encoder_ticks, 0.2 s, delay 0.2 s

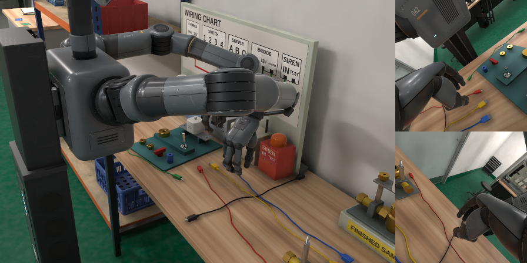R joints 99 93 -110 112 -68 105 18, 353 -325 167, 1 -4 -100, -97 -25 0, 26, tips 17 25 124, 25 68 125, 6 68 125, -13 40 67. L joints 94 22 -90 64 -47 100 59, 433 -74 167, 0 4 -100, 100 0 0, 26, tips 17 -26 124, 25 -68 125, 6 -68 125, -13 -40 67. Torso joints 593. Base. Camera -251 -1065 747, 47 76 -45, 85 -52 2
3177,3102,801,3323,1271,3246,2258,26,17,25,124,25,68,125,6,68,125,-13,40,67,3121,2299,1028,2779,1508,3180,2714,26,17,-26,124,25,-68,125,6,-68,125,-13,-40,67,593,0,0,2048

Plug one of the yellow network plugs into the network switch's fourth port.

3139,3066,794,3215,1240,3231,2175,26,17,25,124,26,67,124,6,68,125,-13,41,67,3074,2272,999,2747,1479,3141,2685,26,17,-26,124,25,-68,125,6,-68,125,-13,-40,67,593,0,0,2048
